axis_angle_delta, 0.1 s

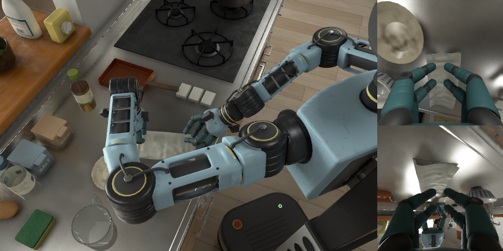R 298 303 88, 19 68 -71, -96 27 0, 13, tips 18 -15 131, 19 15 131, -19 15 131, -19 -15 131. L 374 459 79, 0 0 -100, 89 -45 0, 14, tips 19 15 131, 19 -15 131, -19 -15 131, -19 15 131. Camera -155 494 895, 51 -21 -83, -37 -93 0

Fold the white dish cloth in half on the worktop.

right position: -0.1 0.3 -0.6; rotation: -0.11 0.12 -0.99 0.5; gripper: 1.4; thumb: 0.0 0.0 0.0; index: 0.0 0.0 0.0; middle: 0.0 0.0 0.0; ring: 0.0 0.0 0.0
left position: -0.3 -0.1 -0.7; gripper: 1.4; thumb: 0.0 0.0 0.0; index: 0.0 0.0 0.0; middle: 0.0 0.0 0.0; ring: 0.0 0.0 0.0
